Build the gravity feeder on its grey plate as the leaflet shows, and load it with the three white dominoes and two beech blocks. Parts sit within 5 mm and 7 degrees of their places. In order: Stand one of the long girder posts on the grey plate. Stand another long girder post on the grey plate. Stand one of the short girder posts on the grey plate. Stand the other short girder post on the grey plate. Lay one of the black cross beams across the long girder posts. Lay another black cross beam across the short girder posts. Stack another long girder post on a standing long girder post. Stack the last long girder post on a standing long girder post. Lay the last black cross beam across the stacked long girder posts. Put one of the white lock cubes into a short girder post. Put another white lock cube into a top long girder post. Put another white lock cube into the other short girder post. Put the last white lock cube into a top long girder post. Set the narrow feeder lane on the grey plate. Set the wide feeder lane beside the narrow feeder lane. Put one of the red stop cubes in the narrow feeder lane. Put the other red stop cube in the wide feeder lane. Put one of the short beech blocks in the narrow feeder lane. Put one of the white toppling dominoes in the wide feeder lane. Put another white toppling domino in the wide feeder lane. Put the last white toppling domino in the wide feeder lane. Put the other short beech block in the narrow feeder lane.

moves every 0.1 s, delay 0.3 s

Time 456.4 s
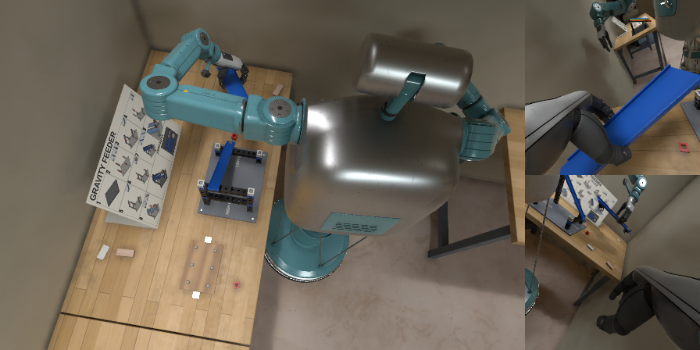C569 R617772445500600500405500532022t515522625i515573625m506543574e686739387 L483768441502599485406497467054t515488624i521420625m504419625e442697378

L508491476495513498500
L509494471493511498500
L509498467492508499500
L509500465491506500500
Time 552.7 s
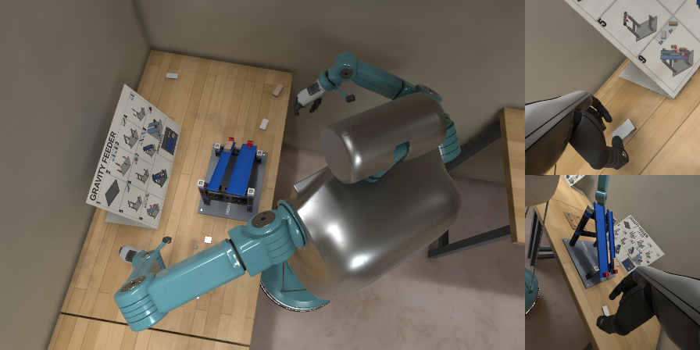C569 R547772416500600500404500473022t515522625i515573625m506543574e636741408 L406818295500600500596500470019t517477606i517429608m506456574e443706257

L500509501
L499506501
L499504501
hold
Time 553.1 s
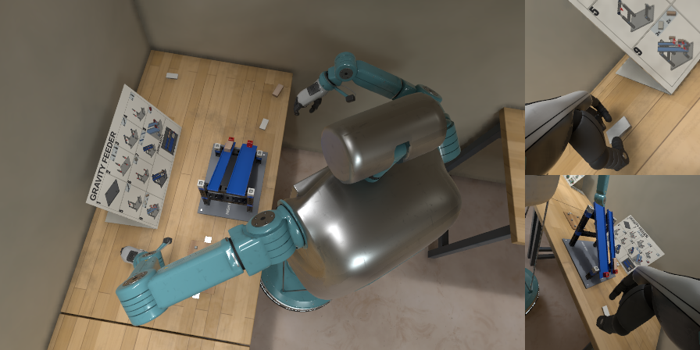C569 R547772416500600500404500473022t515522625i515573625m506543574e636741408 L406822295500600500595500470020t517477606i517429608m506456574e443709260

hold
hold
hold
L499501500
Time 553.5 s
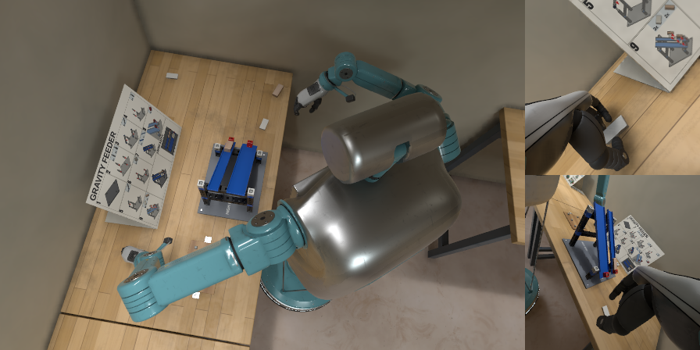C569 R547772416500600500404500473022t515522625i515573625m506543574e636741408 L405824296500600500595500470020t517477606i517429608m506456574e443711261

L498502500
L499503500
L499503500
hold
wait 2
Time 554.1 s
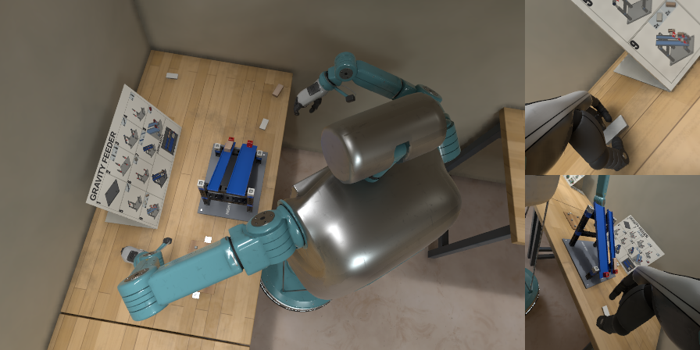C569 R547772416500600500404500473022t515522625i515573625m506543574e636741408 L405825296500600500595500470020t517477606i517429608m506456574e442711262

L500501501
L500502501
L500502500
Li500499500
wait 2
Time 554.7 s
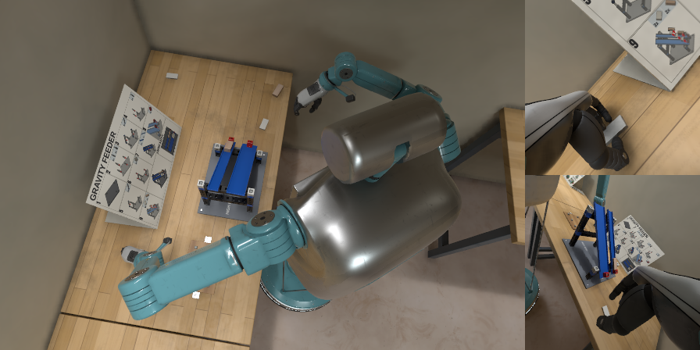C569 R547772416500600500404500473022t515522625i515573625m506543574e636741408 L405825296500600500595500470020t517477606i517429608m506456574e442712262

L500502500
L500503500e498501505
L501503500
hold
Li499499502
hold
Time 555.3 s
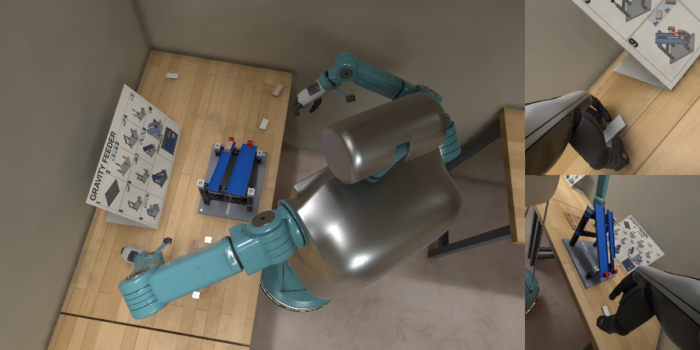C569 R547772416500600500404500473022t515522625i515573625m506543574e636741408 L405826296500600500595500470020t517477606i517429607m506456574e442712263

Lt500501501i499498502
Lt501496500i500504501
Lt501495500
Li501505500
Li500504500
L501503499i500504501
Lt500498501i500504501
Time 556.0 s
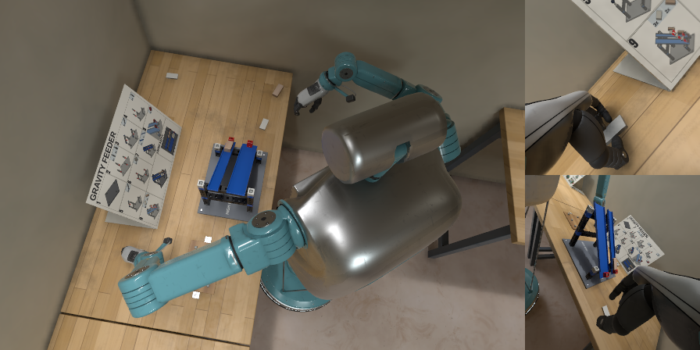C569 R547772416500600500404500473022t515522625i515573625m506543574e636741408 L405826296499600500595501470016t517475606i517431607m506456574e442712263

Li500499501
Lt500500499i500501500m500500499
L501500499t500499499m500500497
L501497500i500503500
L500493500i500502500m500500497
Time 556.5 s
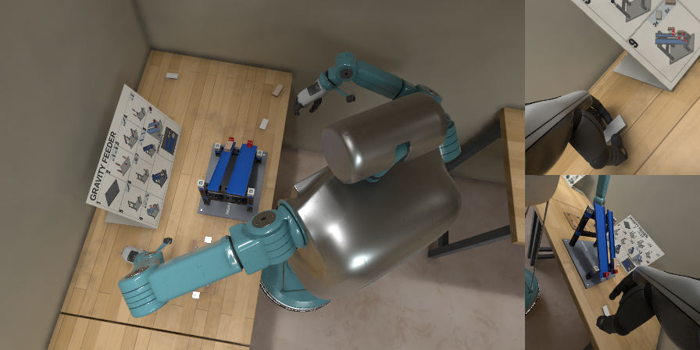C569 R547772416500600500404500473022t515522625i515573625m506543574e636741408 L405826296500600500595500470012t517472606i518435607m506456574e442712263

L499491501t500499500m500500497
L499494501
hold
hold
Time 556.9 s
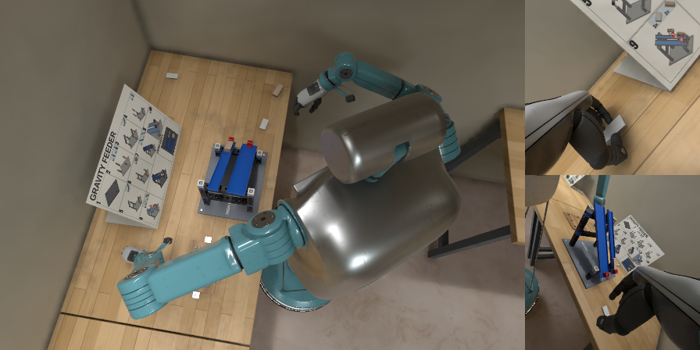C569 R547772416500600500404500473022t515522625i515573625m506543574e636741408 L405824296500600500595500470011t517472606i518436608m506456571e442711262

hold
L505499501500502500500m500500501
L511499502500504500500
L517499504500507501500
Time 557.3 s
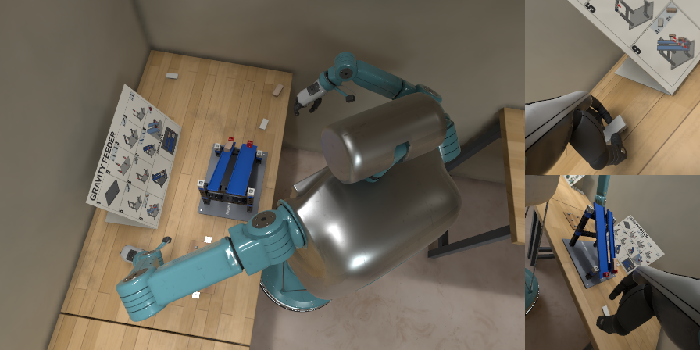C569 R547772416500600500404500473022t515522625i515573625m506543574e636741408 L405823296500600500595500470011t517472606i518436608m506456569e442710261

L522500507500509500500
L523499508500510500500
L523499507500510500500
L524500507500510500500
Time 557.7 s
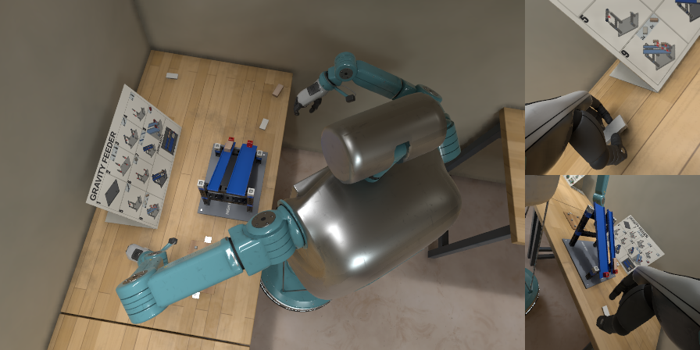C569 R547772416500600500404500473022t515522625i515573625m506543574e636741408 L410823297499600500593501463011t517472606i518436608m506456570e443709260

L525501507500510500500
L520501506500508500500
L514501505500505499500
L507500503500503499500
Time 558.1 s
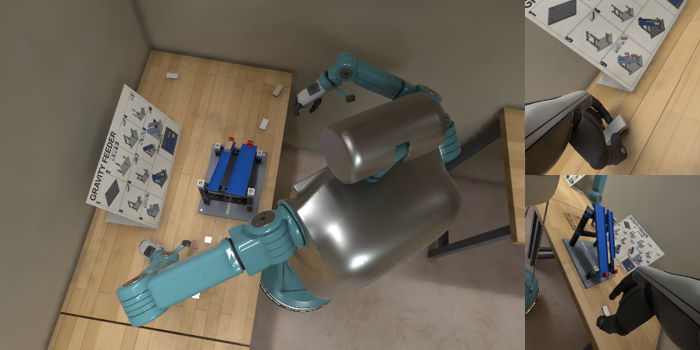C569 R547772416500600500404500473022t515522625i515573625m506543574e636741408 L420822300499600500587501450011t517472606i518436608m506456570e443708259

hold
L500500499
hold
hold
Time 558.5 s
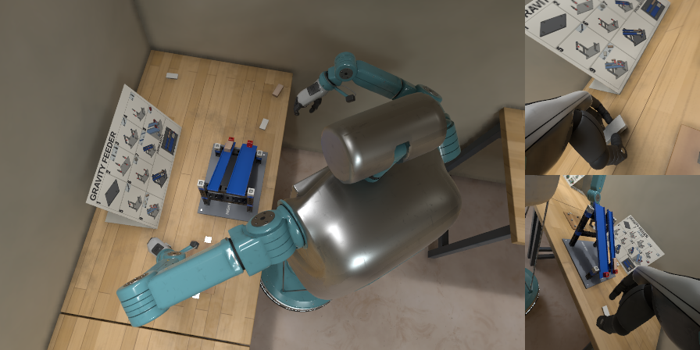C569 R547772416500600500404500473022t515522625i515573625m506543574e636741408 L425823301500600500583500444011t517472606i518436608m506456570e443709259

hold
L501495505500503500500
L502489511500507500500
L502482518500512500500
L502477522500515500500
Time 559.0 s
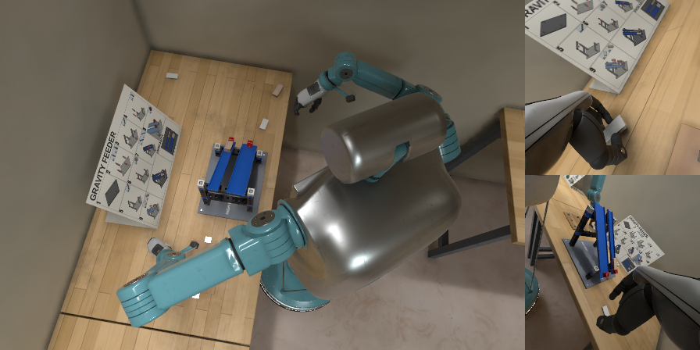C569 R547772416500600500404500473022t515522625i515573625m506543574e636741408 L426823301500600500583500444011t517472606i518436608m506456570e443709259

L504475524500516500500
L505475525501516500500
L505475524501516500500
L503475524500517500500
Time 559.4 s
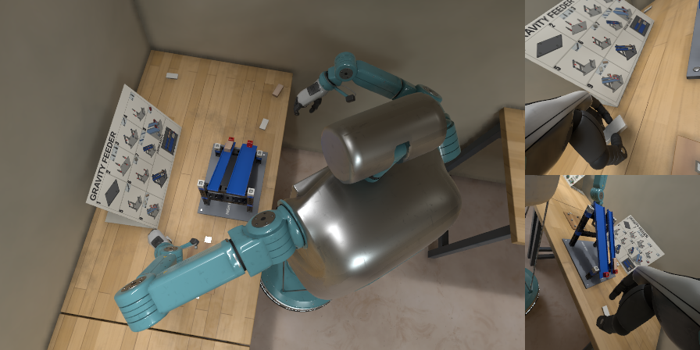C569 R547772416500600500404500473022t515522625i515573625m506543574e636741408 L427816308500600500573500432011t517472606i518436608m506456570e444705256

L503475524500517500500
L504476524500516500500
L505476525500516500500
L505477528500516500500
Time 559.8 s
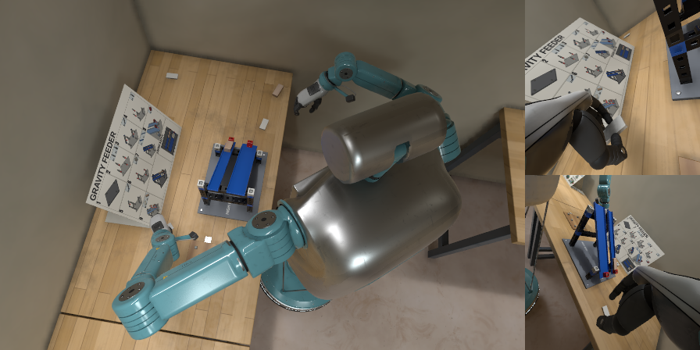C569 R547772416500600500404500473022t515522625i515573625m506543574e636741408 L429805318499600500555500417011t517472606i518436608m506456570e445700253

L506480534498515500500
L508484541497513499500
L510486544496513499500
L510486545495513499500
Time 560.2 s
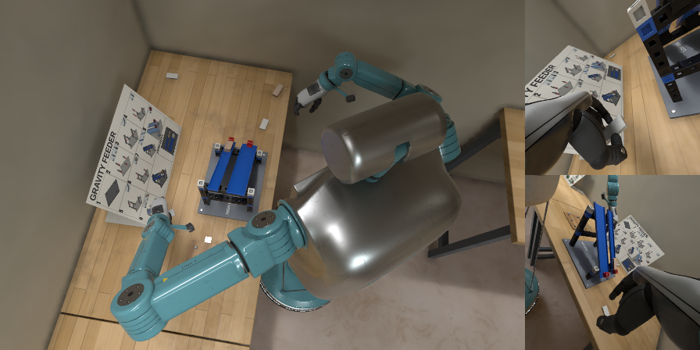C569 R547772416500600500404500473022t515522625i515573625m506543574e636741408 L431795328499600500535500406011t517472606i518436608m506456570e445698253

L512486545495512500500
L512487545496512500500e489516535
L512488545496512500500
L511487545496512500500
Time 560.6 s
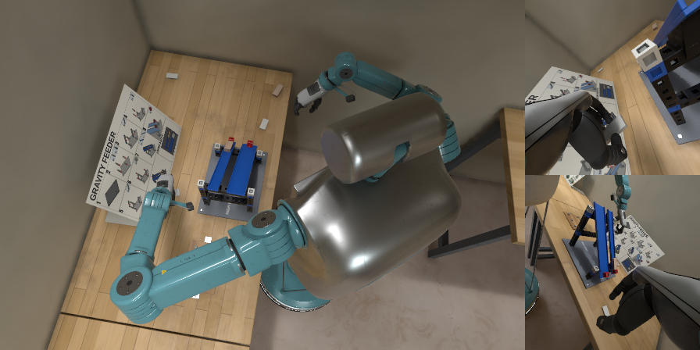C569 R547772416500600500404500473022t515522625i515573625m506543574e636741408 L435789346500600495516495402011t517472606i518436608m506456570e441704262

L512488544496511499500
L514491541495510500500
L523497534492507501500
L532502528490503501500
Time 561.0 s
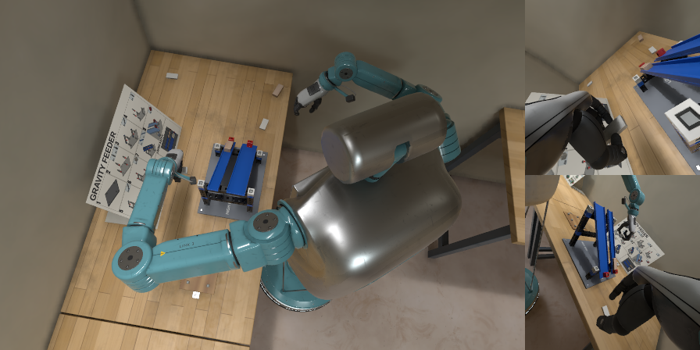C569 R547772416500600500404500473022t515522625i515573625m506543574e636741408 L441783364498599489499489401011t517472606i518436608m506456570e438711278

L534506524489501501500e504506546
L531508524488501502500
L532507523488501502500
L534506522488501501500
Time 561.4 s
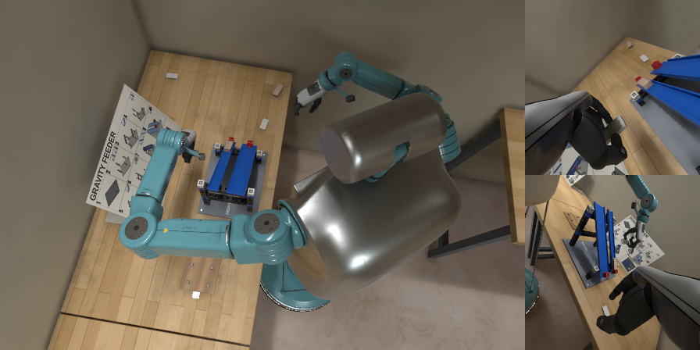C569 R547772416500600500404500473022t515522625i515573625m506543574e636741408 L451782378496597478489478403011t517472606i518436608m506456570e438716296

L535504522489501501500
L535504523489501501500
L535506524488502502500
L535507523489502501500
